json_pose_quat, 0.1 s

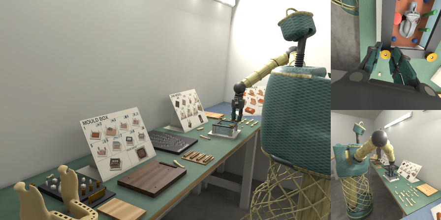R 519 -321 969, 0 0 -100, 100 3 0, 31. Base. Camera -396 1608 1487, 62 -75 -22, -76 -65 4
{"arm": {"position": [0.519, -0.321, 0.969], "rotation": [0.000, -0.696, -0.718, 0.000], "gripper": 0.031}, "base": [0.000, 0.000, 0.000]}

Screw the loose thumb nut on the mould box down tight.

{"arm": {"position": [0.518, -0.321, 0.968], "rotation": [0.001, -0.518, -0.855, 0.000], "gripper": 0.030}}
